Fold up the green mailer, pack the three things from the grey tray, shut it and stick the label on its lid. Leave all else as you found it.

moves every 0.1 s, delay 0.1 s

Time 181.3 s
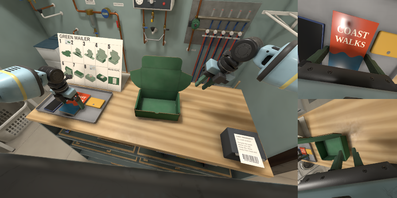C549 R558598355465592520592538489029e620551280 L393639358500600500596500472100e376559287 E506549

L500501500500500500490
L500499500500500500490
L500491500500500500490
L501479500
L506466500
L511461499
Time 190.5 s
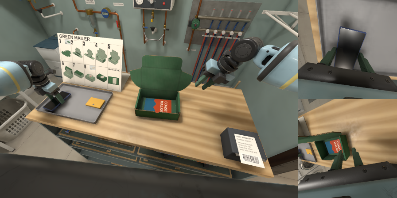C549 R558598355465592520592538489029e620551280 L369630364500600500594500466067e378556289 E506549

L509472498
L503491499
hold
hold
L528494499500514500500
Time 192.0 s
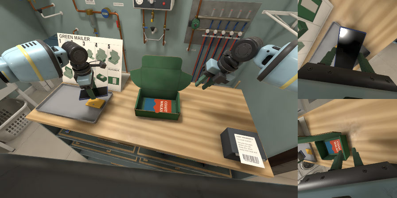C549 R558598355465592520592538489029e620551280 L440614359500600500505500400067e391550301 E506549

L568501497500518500500e541502523
L568500497500509500500e545502522
L568501497e549503520
L566500497500500499500e550502516
L565501496e551502512
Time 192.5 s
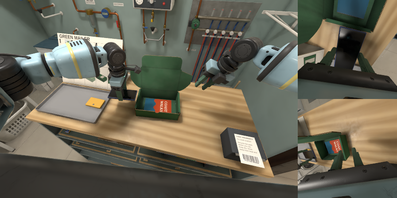C549 R558598355465592520592538489029e620551280 L478615358500600500488500401067e416551312 E506549

L564501494e553503509
L564500494e556503505
L557511497e554508500
L545525499e548515496
L524532500e529518496
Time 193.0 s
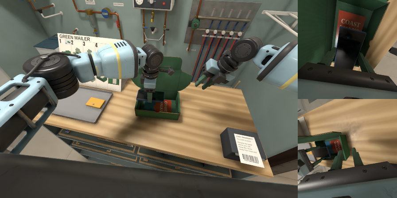C549 R558598355465592520592538489029e619551280 L507619356500600500488499401067e445555314 E506549

L507529501
L499528501
L499525500
L500519500
L501512500
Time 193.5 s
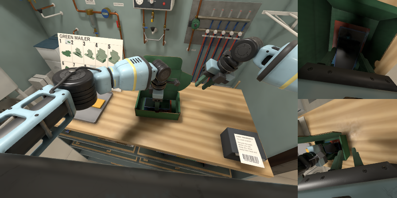C549 R558598355465592520592538489029e620551280 L511634356500600500488500401067e450563312 E506549

L500505500
L499505500500500500514
L499505500500500500510
hold
hold
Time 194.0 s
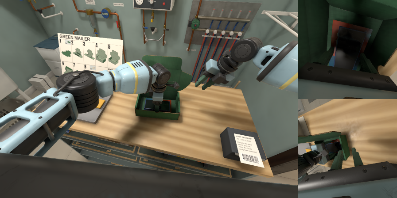C549 R558599355465592520592538489029e620551280 L511636356500600500488500401078e450564312 E506549

L500500501
L500490501
L500475501
L496455499e487473506
L488445497e479467507
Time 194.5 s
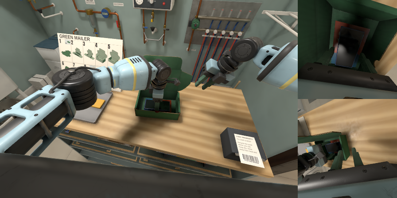C549 R558598355465592520592538489029e620551280 L511625356500600500488500401077e447558313 E506549

L467460500e463477505
L446483504499500500505e448490502
L434496506499500500500e441496498
L430499506499501500497e441497493
L431501505500503500500e444498488
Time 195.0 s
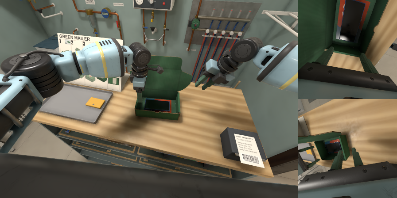C549 R558598355465592520592538489029e620551280 L483614357500600500488500401082e420551313 E506549

L433502504500505501500e449499485
L433502504499506501500e453499483
L432502505499505500500e456499481
L433502505500505500500e459499479
L433505504500505500500e464501478
